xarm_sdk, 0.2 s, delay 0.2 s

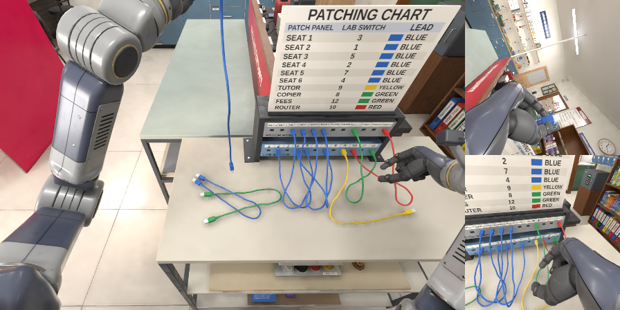R 455 -375 1063, 27 46 -85, 85 -53 -1, 15, tips 15 25 124, 15 68 126, 6 43 74, -10 40 66, -22 39 60. L 561 19 1475, 30 -86 41, -95 -31 6, 2, tips 16 -34 124, 16 -58 126, 7 -46 62, -11 -44 55, -22 -42 50. Base. Head 0 47. Camera 113 -1 1493, 68 0 -73, 0 -100 0
right.set_servo_cartesian([455.1, -375.2, 1063.1, -179.6, -32.1, 58.1])
right.set_gripper_position(137)
right.move_thumb(14.9, 25.5, 124.1)
right.move_index(15.4, 68.5, 125.8)
right.move_middle(6.4, 43.3, 74.3)
right.move_ring(-10.0, 40.1, 66.5)
right.move_little(-21.5, 39.2, 60.1)
left.set_servo_cartesian([561.4, 18.5, 1474.7, 8.5, -65.6, 100.1])
left.set_gripper_position(22)
left.move_thumb(16.0, -34.1, 124.3)
left.move_index(16.2, -57.6, 126.0)
left.move_middle(6.8, -45.5, 62.2)
left.move_ring(-10.6, -43.6, 55.4)
left.move_little(-21.9, -41.8, 50.4)
base.move(0.0, 0.0, 0.0)
head.move(0.0, 47.0)

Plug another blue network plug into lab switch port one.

right.set_servo_cartesian([455.1, -375.3, 1063.1, -179.6, -32.1, 58.1])
right.set_gripper_position(138)
right.move_thumb(15.1, 25.3, 124.1)
right.move_index(15.2, 68.1, 125.5)
right.move_middle(6.4, 43.4, 73.8)
right.move_ring(-9.9, 40.1, 66.2)
right.move_little(-21.2, 38.8, 59.7)
left.set_servo_cartesian([561.6, 18.5, 1475.0, 8.5, -65.6, 100.1])
left.set_gripper_position(0)
left.move_thumb(18.0, -49.1, 120.3)
left.move_index(18.2, -42.6, 121.0)
left.move_middle(6.8, -45.6, 62.1)
left.move_ring(-10.4, -43.5, 55.5)
left.move_little(-21.3, -41.3, 50.9)
base.move(0.1, 0.0, 0.0)
head.move(-0.2, 46.9)
